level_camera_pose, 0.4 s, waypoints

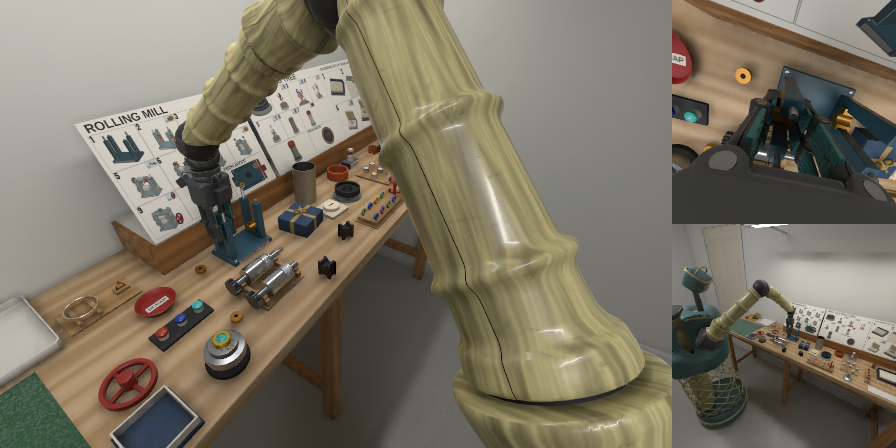R -291 471 640, 0 100 0, 55 0 83, 26. Base. Head -26 35. Camera 569, 0 58 81, 100 0 0
R427618410500600500555500583026 B500500500 E500500

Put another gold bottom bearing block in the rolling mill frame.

R427623410500600500555500583015
